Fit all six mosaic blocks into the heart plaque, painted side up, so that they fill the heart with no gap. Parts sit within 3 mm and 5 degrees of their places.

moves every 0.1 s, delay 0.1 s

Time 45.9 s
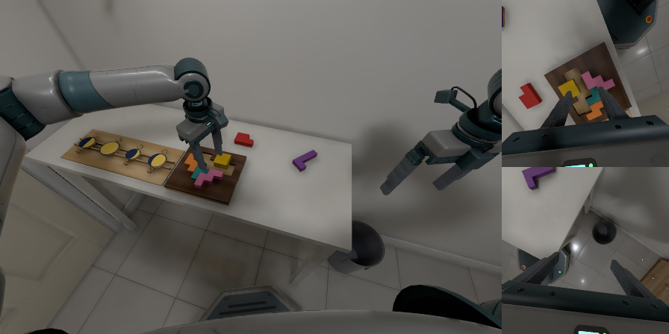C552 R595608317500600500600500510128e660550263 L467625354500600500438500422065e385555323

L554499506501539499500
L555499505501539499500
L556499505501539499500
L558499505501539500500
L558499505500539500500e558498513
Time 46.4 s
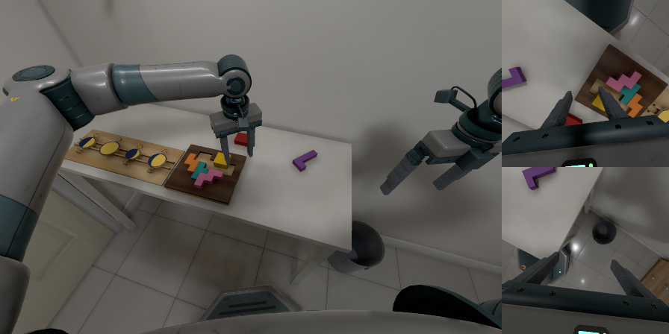C552 R595608317500600500600500510128e660550263 L489625356500600500406500465065e405555332

L557498504500540500500e556498510
L557497504501540499500e557497508
L557498504501539499500e556499505
L557499504501539499500e558498503
L556500504501539499500
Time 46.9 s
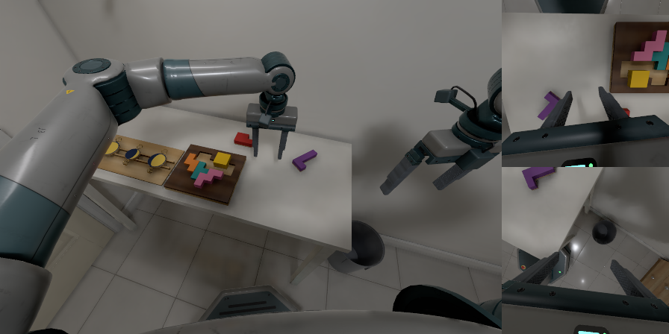C552 R597612320500600500600500510128e662554266 L514629362500600500402500519065e430558339

L554501503501539499500
L550504503501539499500
L544507503501540499500
L534513502501540500500
L523516501501537500500
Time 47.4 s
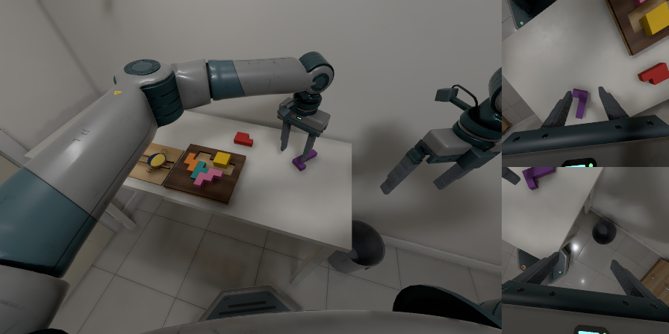C552 R597612320500600500600500510128e662554266 L535630364500600500426500567065e451559339

L513513500500527500500
hold
hold
L500499499501502499500
hold
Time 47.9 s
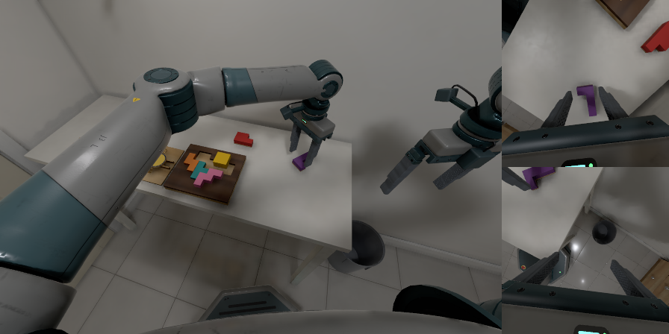C552 R597612320500600500600500510128e662554266 L539634364500600500448500586065e459562337

L499499499
L499499499500500500500
hold
hold
hold
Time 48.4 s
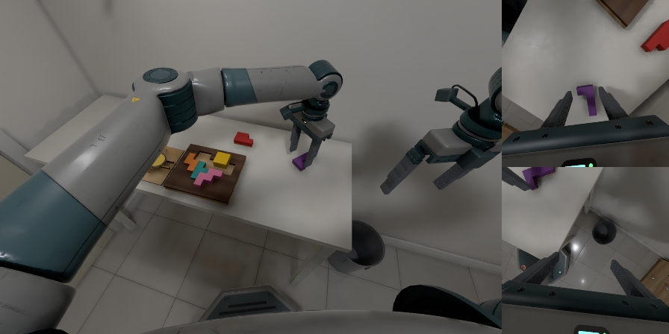C552 R597612320500600500600500510128e662554266 L539634364500600500449500586065e458562337

L499505498
L498511497
L498517497
L498518498
L499517499e502509498
L499514500e503508498
